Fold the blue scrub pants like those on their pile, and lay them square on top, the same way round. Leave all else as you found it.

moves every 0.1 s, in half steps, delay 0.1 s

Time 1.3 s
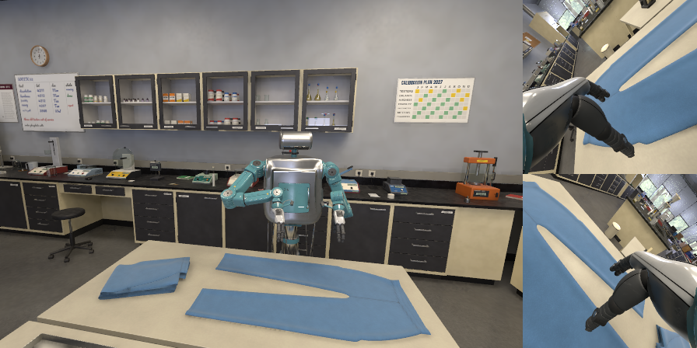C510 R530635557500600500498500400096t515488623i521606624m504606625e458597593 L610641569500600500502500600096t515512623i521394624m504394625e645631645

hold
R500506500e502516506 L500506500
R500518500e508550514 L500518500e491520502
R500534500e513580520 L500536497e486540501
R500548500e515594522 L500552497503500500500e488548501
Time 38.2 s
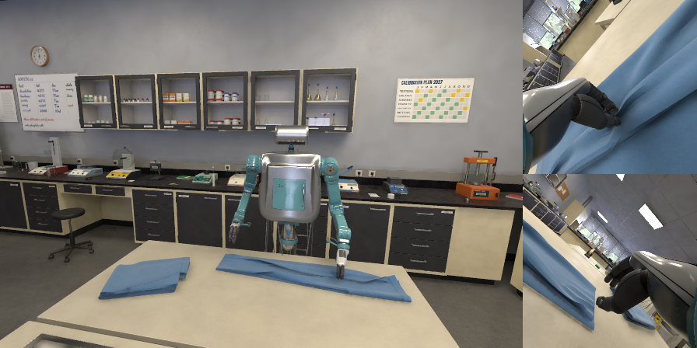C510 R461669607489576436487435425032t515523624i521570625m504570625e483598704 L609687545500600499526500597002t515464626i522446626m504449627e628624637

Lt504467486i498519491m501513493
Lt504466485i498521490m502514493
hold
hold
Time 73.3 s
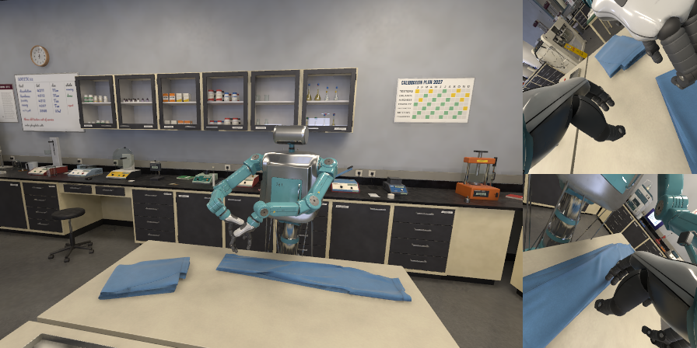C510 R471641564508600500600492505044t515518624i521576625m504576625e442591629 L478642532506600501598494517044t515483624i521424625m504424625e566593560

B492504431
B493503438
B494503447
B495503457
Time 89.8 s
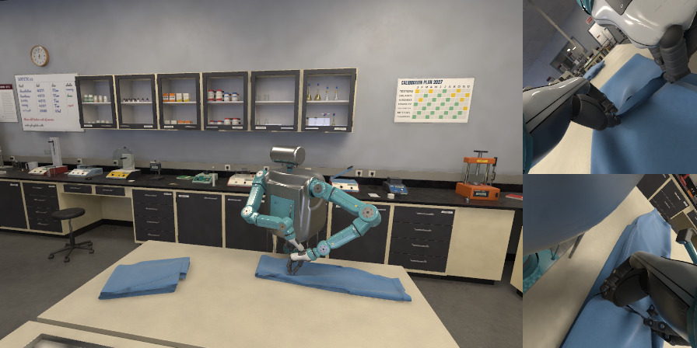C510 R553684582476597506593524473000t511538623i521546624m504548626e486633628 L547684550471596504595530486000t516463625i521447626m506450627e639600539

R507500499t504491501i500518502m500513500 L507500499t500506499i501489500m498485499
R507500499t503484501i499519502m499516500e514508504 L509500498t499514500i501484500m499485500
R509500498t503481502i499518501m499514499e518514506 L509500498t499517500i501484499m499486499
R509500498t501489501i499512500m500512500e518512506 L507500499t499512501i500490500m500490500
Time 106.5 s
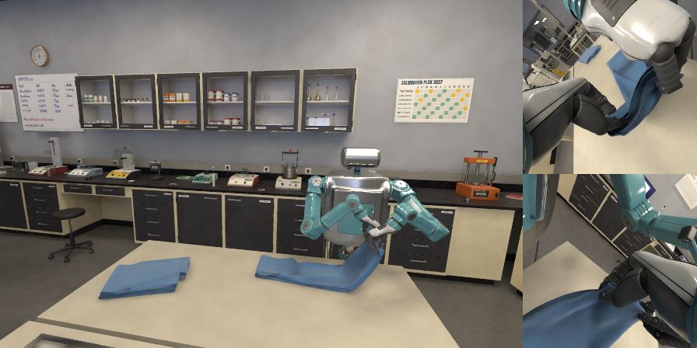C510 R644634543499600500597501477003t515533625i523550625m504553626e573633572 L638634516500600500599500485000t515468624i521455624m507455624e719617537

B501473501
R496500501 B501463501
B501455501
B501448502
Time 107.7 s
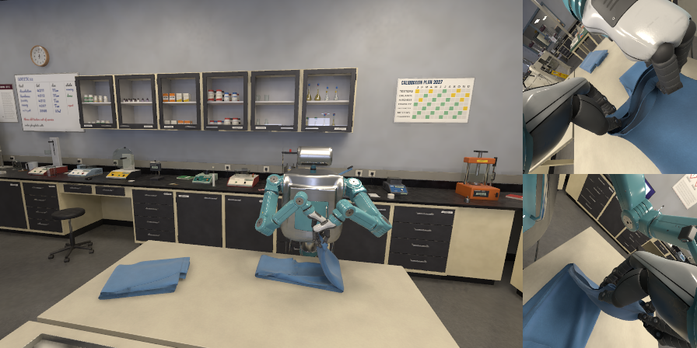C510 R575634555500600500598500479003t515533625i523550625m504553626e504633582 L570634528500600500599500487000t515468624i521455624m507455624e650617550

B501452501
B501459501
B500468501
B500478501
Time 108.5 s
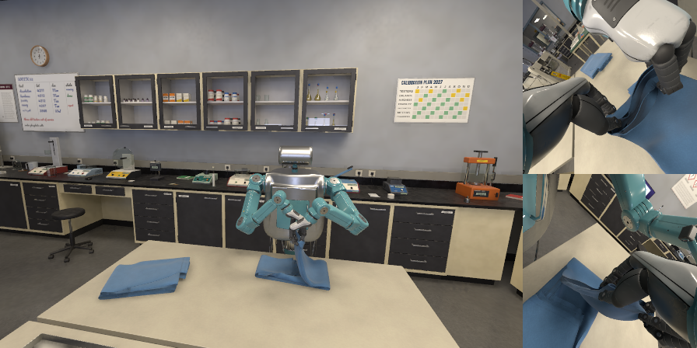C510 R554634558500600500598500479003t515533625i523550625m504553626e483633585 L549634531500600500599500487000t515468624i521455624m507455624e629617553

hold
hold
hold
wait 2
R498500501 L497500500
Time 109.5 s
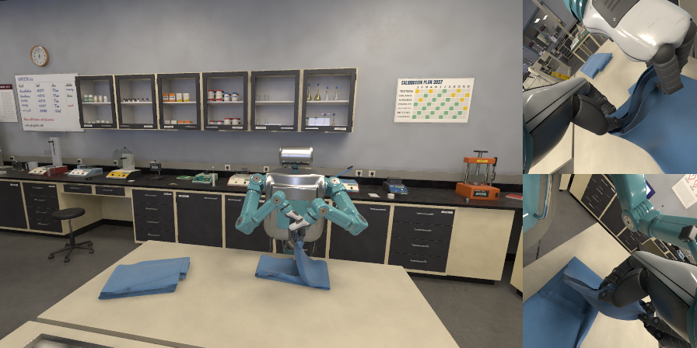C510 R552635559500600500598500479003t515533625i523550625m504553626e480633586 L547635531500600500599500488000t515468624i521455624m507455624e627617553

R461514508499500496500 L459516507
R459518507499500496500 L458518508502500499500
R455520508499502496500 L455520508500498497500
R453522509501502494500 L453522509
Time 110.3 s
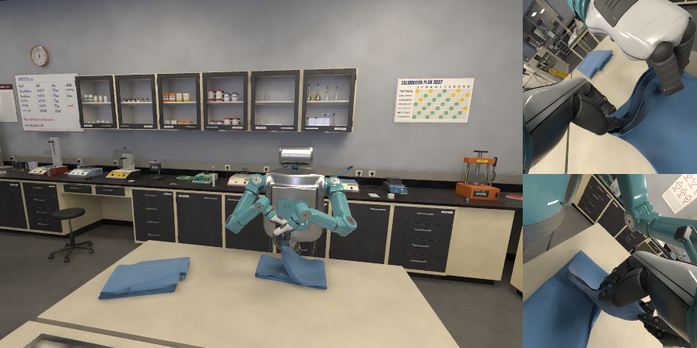C510 R533644563509600498597491478003t515534625i523550626m504553626e460639606 L527644535504600500599496490000t515468624i521455624m507455624e611619554

R451534508499502496500 L452532510499498498500
R452534510499502493500 L452534510499498498500
R453534509499500493500 L453536509499498498500
R455536508498500494500 L455536508500498497500
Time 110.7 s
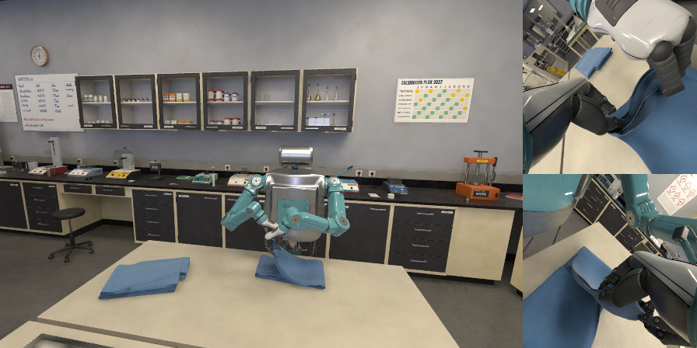C510 R524650564513599497597487477003t515534625i523550626m504553626e454640616 L518650537505600500599495491000t515468624i521455624m507455624e604620555

R456538509498500494500 L458536508499496496500
R456540509498500491500 L458538508499496496500e462494507
R458542508498500491500e473488549 L459540509499496496500e467488503
R462542507498500494500e476486544 L462540507499496496500e467484503
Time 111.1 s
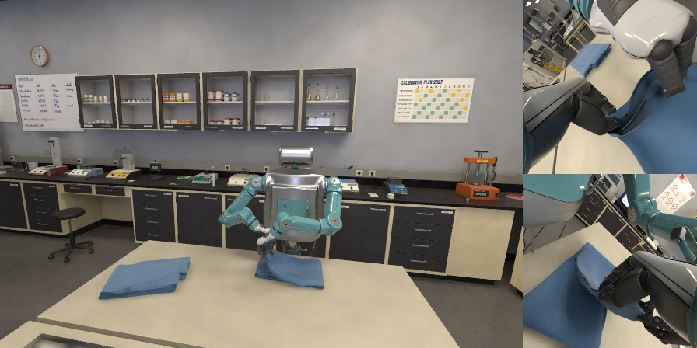C510 R514659566519598496596480478003t515534625i523550626m504553626e447639630 L508659539508600500599492494000t515468624i521455624m507455624e594619557

R464542506498500494500e484490538 L465540507499496496500e467484503
R467540506498502494500 L467540506499496496500e467484506
R469540506498502494500 L469540506e465486507
R472538507499500496500 L471538505500498497500e465486510
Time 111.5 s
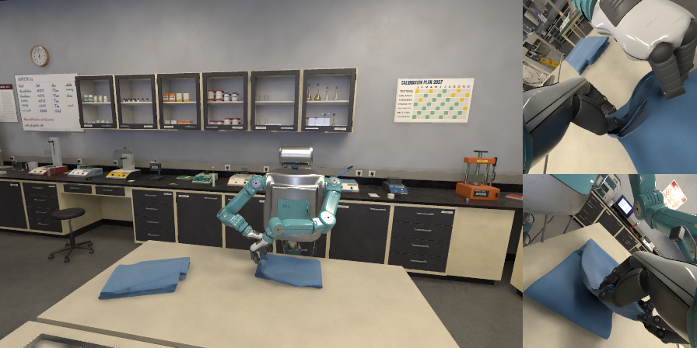C510 R507667567523597494595476478003t515534625i523550626m504553626e445638636 L501667540512599500599488496000t515468624i521455624m507455624e588617558

R474538505499500496500 L475536504500498497500e467486510
R477536506499500496500 L478534505498498497500e467488510
R480530503499500496500 L480530503498498497500e470490514
R484526502499500496500 L484526502e471496515
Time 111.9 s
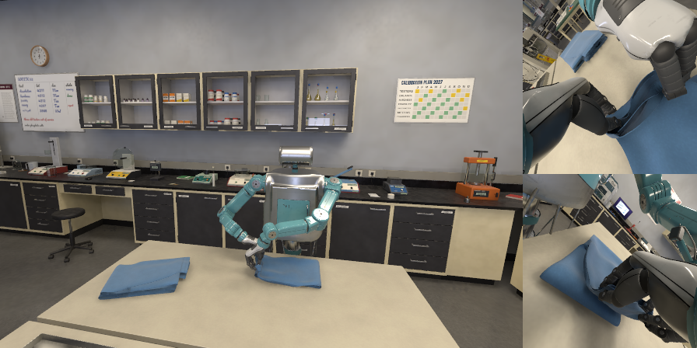C510 R501675569527596493593472478003t515534625i523550626m504553626e445638642 L496675541514599499599486498000t515468624i521455624m507455624e579613561

R491516502 L491514502500498500500
hold
L500502500
hold
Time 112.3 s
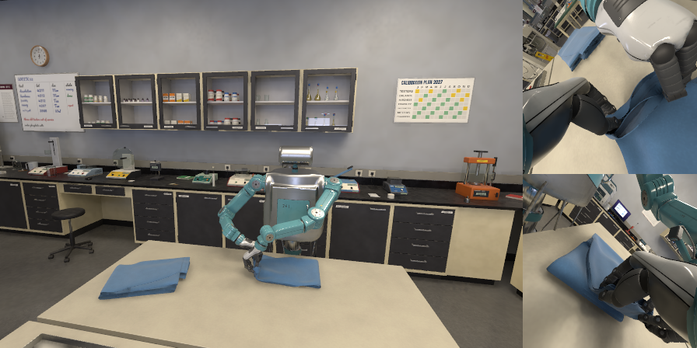C510 R500678569529595493593470478003t515534625i523550626m504553626e446638643 L494678542515599500599485499000t515468624i521455624m507455624e577613562

hold
hold
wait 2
R497502500 L500502500
R499506498 L502506499
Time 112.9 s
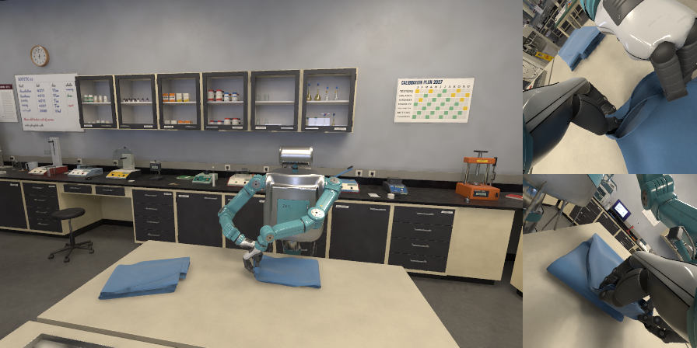C510 R500678569529596493593471478003t515534625i523550626m504553626e446638643 L494678541515599500599485499000t515468624i521455624m507455624e577613562

R500508500 L502510499
R502508499 L502512499
R500508500 L502510499
R502506499 L502508499
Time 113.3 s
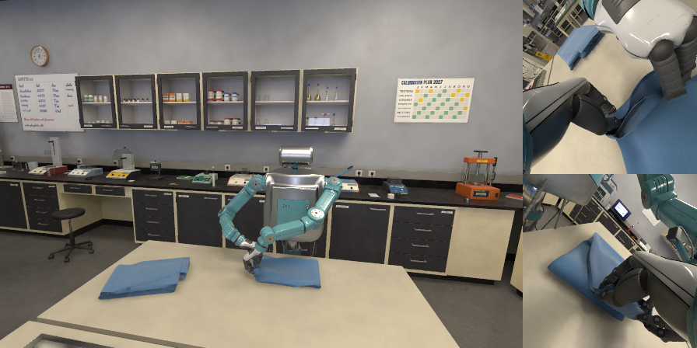C510 R500680569529596493593470478003t515534625i523550626m504553626e446638643 L494680541515599500599485499000t515468624i521455624m507455624e576614563

R500504500
L500502500
hold
hold
Rt503528488i497483492m501491494 L498502501t503472489i498513493m498505496
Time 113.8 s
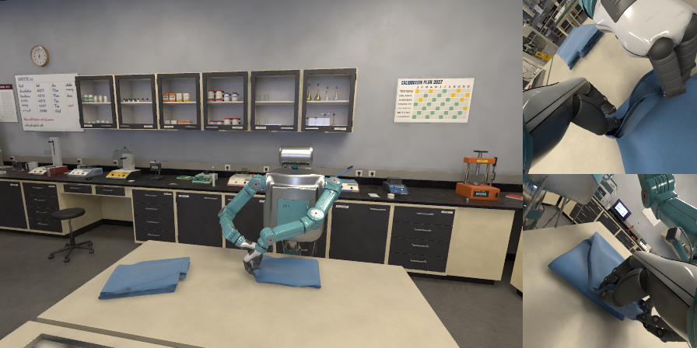C510 R500680569529596493593470478003t515534625i523550626m504553626e446639643 L494681541515599500599485499000t515468624i521455624m507455624e576614563

R497500500t502513495i498498498m501502498 L496502501t501486495i500498499m498494500
R493500501t501495499i499514500m501511499 L493502501t500504500i500481502m498480502
R491500502t501488500i501518501m500516500 L493502501t500511501i500478502m499478503
R491500502t501486501i500518500m500515500 L491500502t500515501i499480501m498482501
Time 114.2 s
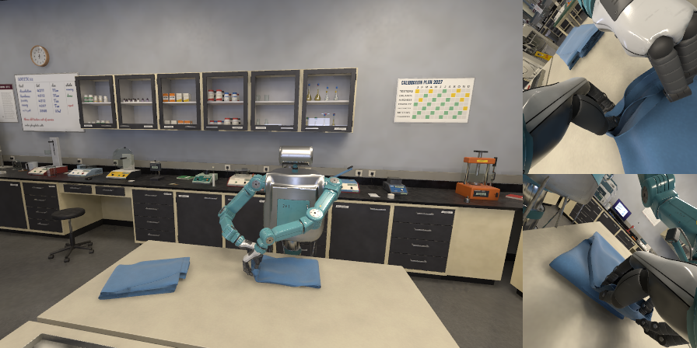C510 R499680569529596493593471478016t515531624i521561626m504562625e446638643 L493681541515599500599485499014t515469624i521441625m505439626e575614564

R493500501t500489500i500512499 L491500502t500509501i500487500m499489500
R491500502t500496500i500504499m500504500 L491500502m499495499
R490500503t499500500 L491500502i500498500
R488500501t500501500i500499500 L488500501501500502500
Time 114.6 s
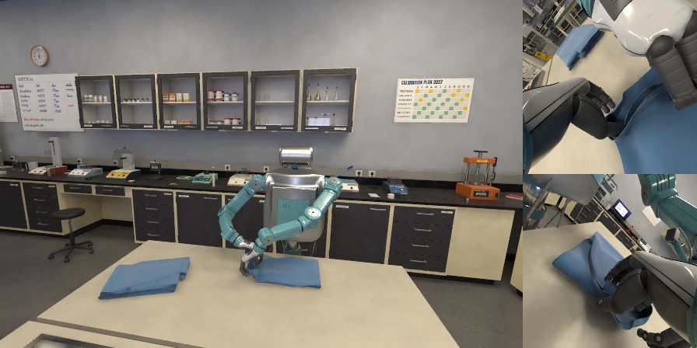C510 R497680569529596493593471478036t515521624i521572625m504571625e445637643 L491681542515599500599485499034t515478625i521429625m504429625e572614566

R488500501 L487500503501500504500
R485500504t500501500 L485498504501500507500
R482498504 L484498502499500508500
R480496503 L481498505500500510500
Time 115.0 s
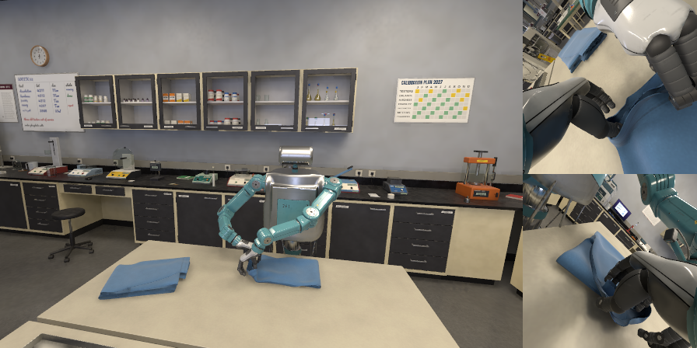C510 R494680570529596493593470478034t515522624i521571625m504572625e445637644 L489681542511599500599489499034t515478625i521429625m504429625e571614567

R478496505 L479498506499500511500
R481496505 L481496505499500511500
R484496505 L485494504500500510500
R487494506 L488492504500500510500
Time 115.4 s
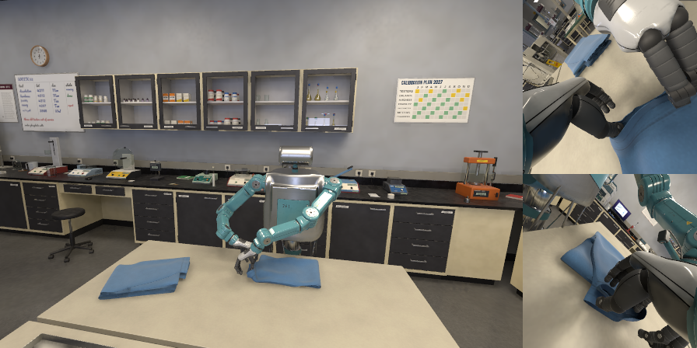C510 R490679571529596493593470478034t515523624i521571625m504572625e443635645 L484681543504600500600496499034t515478625i521429625m504429625e570614568

R491490507501502502500 L494490505500500510500
R493486508501504504500 L498486504501500507500e518496484
R496480508502504506500 L498480504499500506500e516490482
R497474510502504506500 L498472504499500506500e518490481
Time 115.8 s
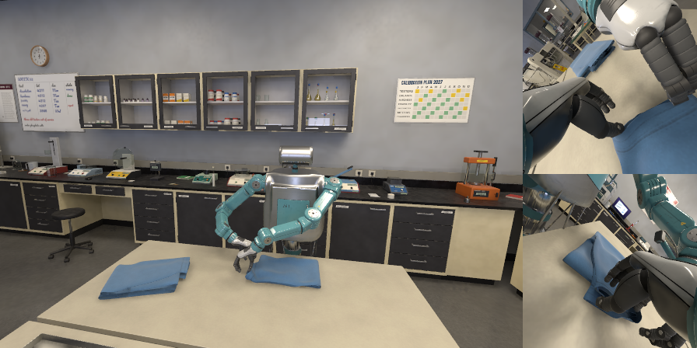C510 R488676572526596493593473476034t515523624i521571625m504572625e440632647 L483677544497600500600503499034t515478625i521429625m504429625e574614565

R499468511502504506500 L498466504501500507500e521494481
R497462512502504506500 L500460503e520490480
R498460514502504506500 L499456506501500504500
R500456516501504504500 L499454506501500507500
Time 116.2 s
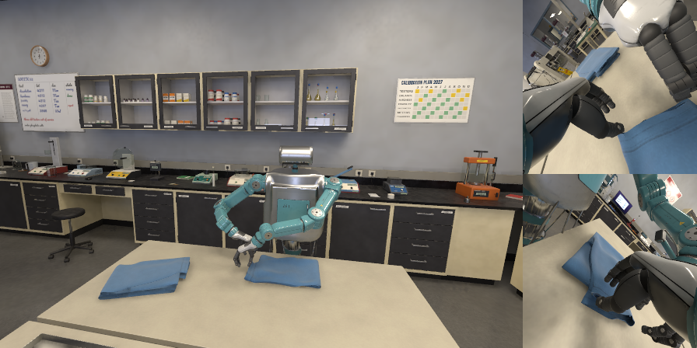C510 R487670575522597494594477473034t515523624i521571625m504572625e438628649 L482670545494600500600506499034t515478625i521429625m504429625e577613562

R500456513501502504500 L499452506501500507500
R501472507 L501470502
R500490503501500502500 L500488500
R500500500 L500500500
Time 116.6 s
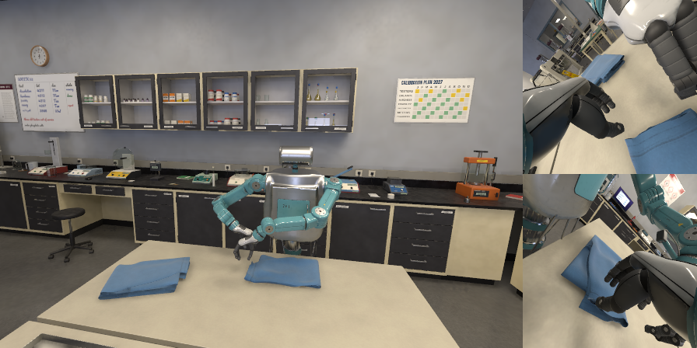C510 R487663577519598494594480471034t515523624i521571625m504572625e434623651 L482663546490600500600510499034t515478625i521429625m504429625e581611559

hold
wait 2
B500501499
B499503494
B497506483
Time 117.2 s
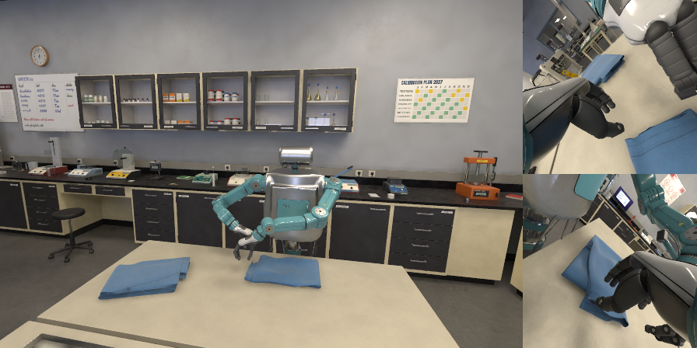C510 R487663577519598494594480471034t515523624i521571625m504572625e435623652 L482663546490600500600510499034t515478625i521429625m504429625e581611558

B495510471
B494515459
B492519449
B491522440
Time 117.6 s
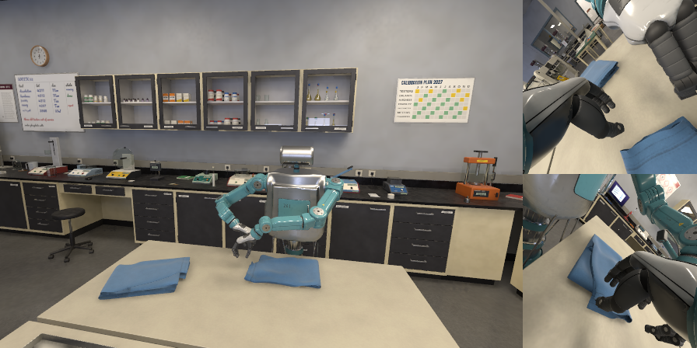C510 R486663586518598492590480462034t515523624i521571625m504572625e443623668 L478663556490600501599510489034t515478625i521429625m504429625e577611558

B490524433
B490526428
B490527426
B489528425
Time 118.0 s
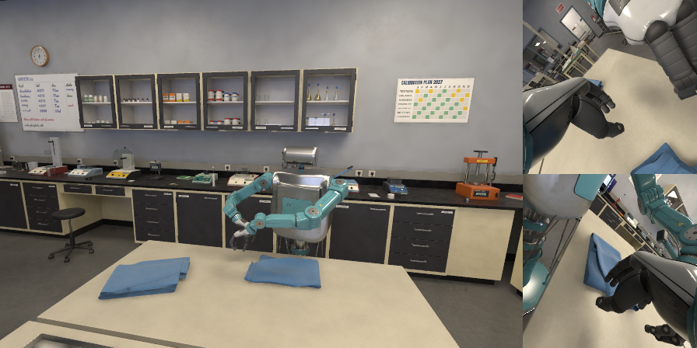C510 R488663604516598489580480444034t515523624i521571625m504572625e463623694 L473663577491600503594510468034t515478625i521429625m504429625e570611558

B489527425
B490526428
B491524434
B491521441
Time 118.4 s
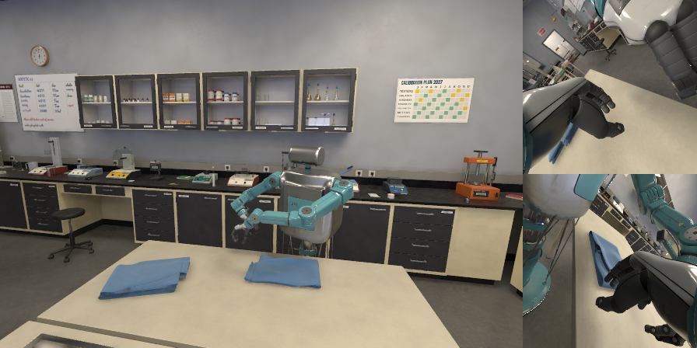C510 R493663623513598485566480427034t515523624i521571625m504572625e489623716 L473663600492600505585510448034t515478625i521429625m504429625e563611560

B492518450
B494515460
B496510471
B498506483
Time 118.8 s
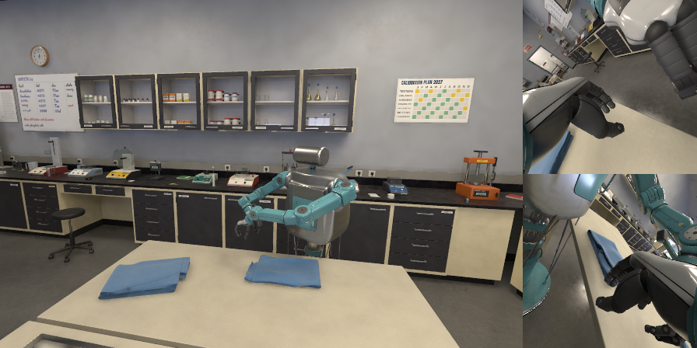C510 R499663635511598483554480418034t515523624i521571625m504572625e506623726 L476663614492600506576510436034t515478625i521429625m504429625e559611561

hold
hold
B500500500
hold
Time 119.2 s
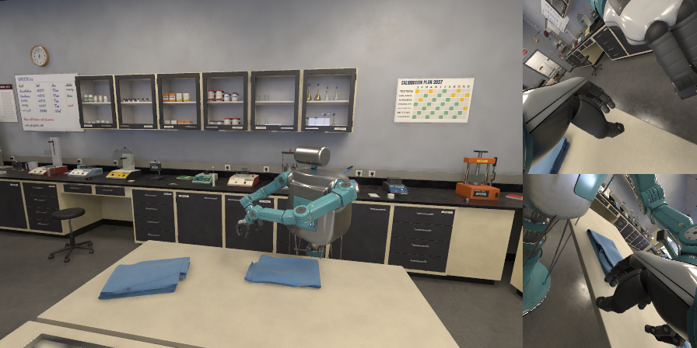C510 R500663636511598483553480417034t515523624i521571625m504572625e507623727 L476663616492600506575510435034t515478625i521429625m504429625e559611561

L501498504503502500500
L502494509505504503500
L501488514509506505500
L501484517515510509500e503500490
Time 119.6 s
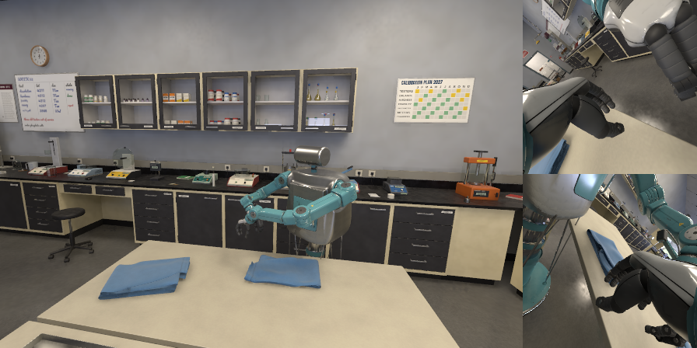C510 R500663636511598483553480417034t515523624i521571625m504572625e507623727 L476662617492599508574512434034t515478625i521429625m504429625e559611561

L499478521519512511500e504500489
L497472522521510514500e506504488
L499466524525510516500e509506488
L496458521528508519500e510506484
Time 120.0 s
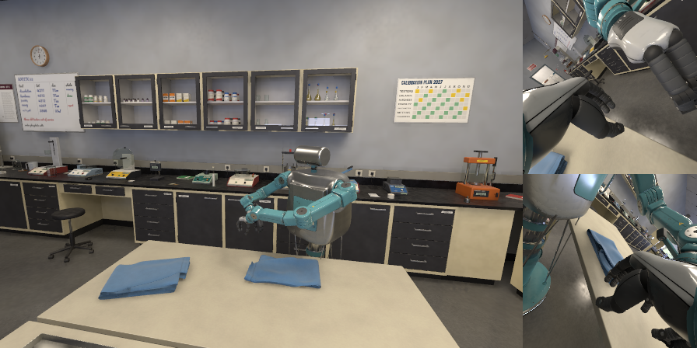C510 R500663636511598483553480417034t515523624i521571625m504572625e507623727 L476657622484596523567528431034t515478625i521429625m504429625e561612558

L492450516529506523500e510508484
L487446510531502526500e512510483
L483442501532496528500e514510482
L479442489529490528500e515512480
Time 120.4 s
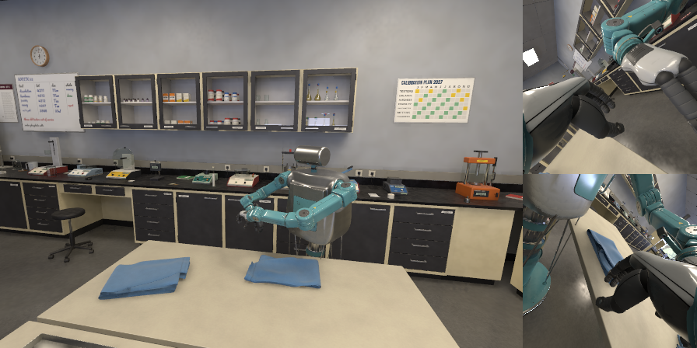C510 R500663636511598483553480417034t515523624i521571625m504572625e507623727 L473645626469584544558553438034t515478625i521429625m504429625e563613555

L476440476528484526500e517512479
L472444461527476525500e518512478
L469452448523470523500e520512480
L468464434518464516500e521514478
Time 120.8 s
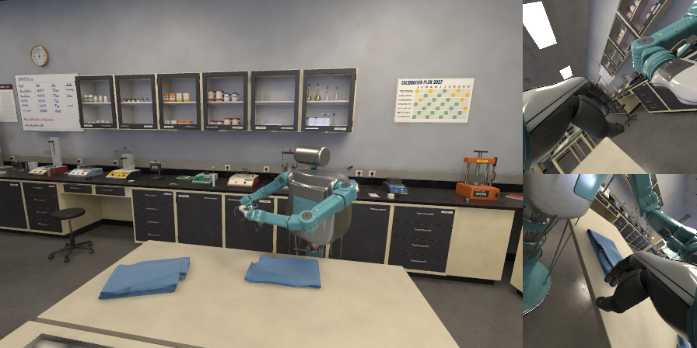C510 R500663636511598483553480417034t515523624i521571625m504572625e507623727 L468634622451569553553572455034t515478625i521429625m504429625e566615551

L471478424515460509500e521514478
L477496416508460501500e523514477
L483514411504460492500e524512479
L493534414499462483500e524510479
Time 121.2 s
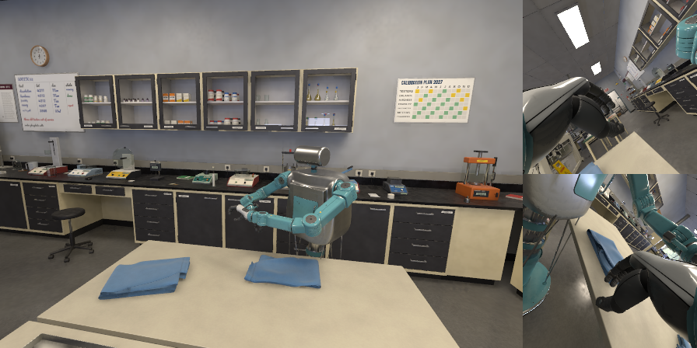C510 R500663636511598483553480417034t515523624i521571625m504572625e507623727 L460629603432560541558579481034t515478625i521429625m504429625e571618545

L505550419496466475500e524510479
L517562425490472467500e524510479
L530570431486480463500e524508479
L538576435482486458500e520502480
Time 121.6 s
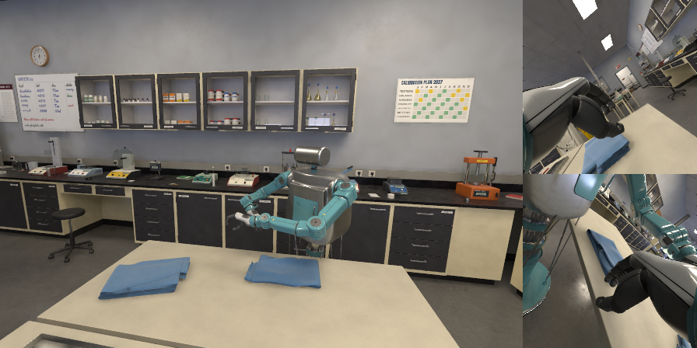C510 R500663636511598483553480417034t515523624i521571625m504572625e507623727 L461639587435572524573568492034t515478625i521429625m504429625e575619542

L543578435478494453500e516498482
L548570434476502453500e512494483
L550560438472508455500e509492485
L549548443475514459500e506488485
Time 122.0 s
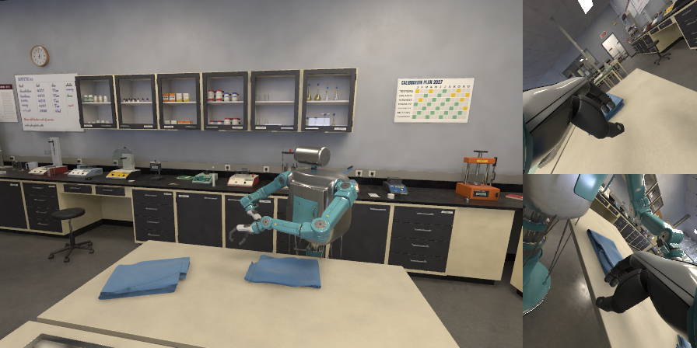C510 R500663636511598483553480417034t515523624i521571625m504572625e507623727 L473657571465593507592536487034t515478625i521429625m504429625e580619537

L548538452480518462500e503488488
L549530459484522467500e504488489
L546522468489524470500e503490490
L543514477493526475500e501490492
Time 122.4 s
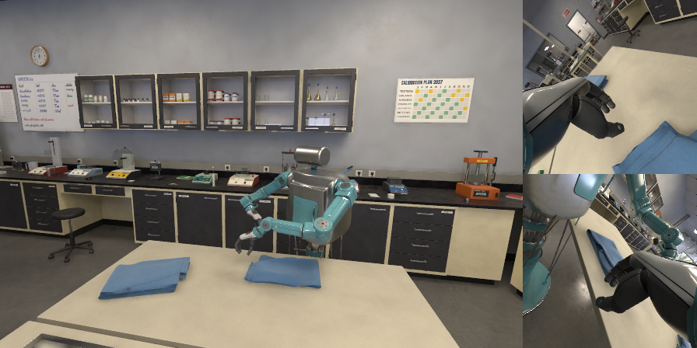C510 R500663636511598483553480417034t515523624i521571625m504572625e507623727 L483664562487599497596511473034t515478625i521429625m504429625e581617535

L540508483495526478500e502492493
L536504487498524481500
L531504491500520484500
L523500494501516489500
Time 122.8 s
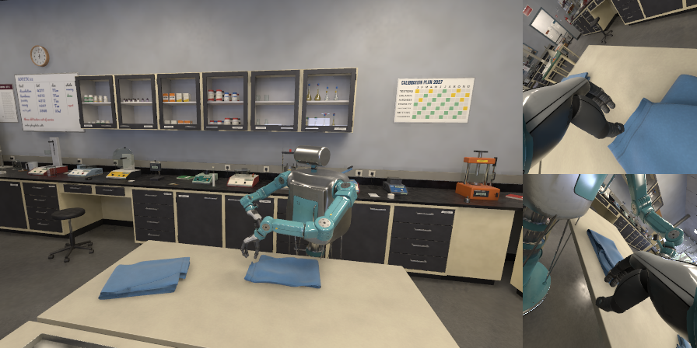C510 R500663636511598483553480417034t515523624i521571625m504572625e507623727 L493667557504600494588494454034t515478625i521429625m504429625e581615533

L516498495502512493500
L510498497502508496500
L504500499500504497500
hold
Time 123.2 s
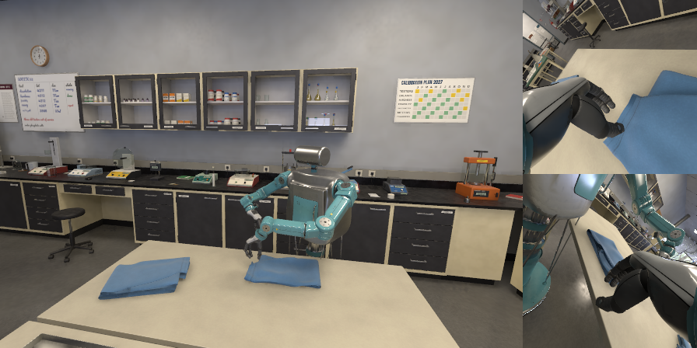C510 R500663636511598483553480417034t515523624i521571625m504572625e507623727 L496666557508600495584490447034t515478625i521429625m504429625e582614532

hold
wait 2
R500498497499500498500
R504494489495502497500
R507486477489504496500e498502497
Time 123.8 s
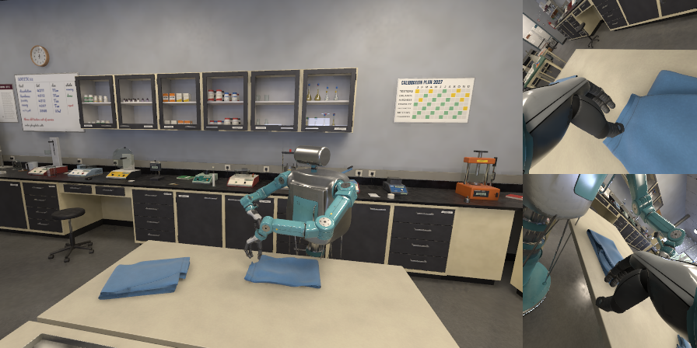C510 R500662635511598483553479417034t515523624i521571625m504572625e508624726 L496666557509599495584490447034t515478625i521429625m504429625e581614532

R511476463481504492500e493500495
R513466452476506489500e491500492
R514456440470510485500e491504489
R514446433467512480500e490504487
